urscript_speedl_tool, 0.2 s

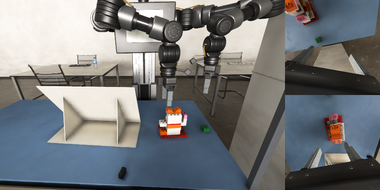R 108 262 568, 0 100 0, 12 0 -99, 71. L 327 233 649, 1 100 0, 48 0 88, 110. Base. Camera 436, -1 38 92, 100 2 0

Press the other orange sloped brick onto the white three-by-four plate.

speedl(in_tool([-0.076, -0.125, -0.050, 0.00, 0.01, -0.60]), a=5) # right
rq_move(13) # right
speedl(in_tool([0.000, 0.000, 0.000, 0.00, 0.00, 0.00]), a=5) # left
rq_move(1) # left
set_base([0.000, 0.000, 0.00])
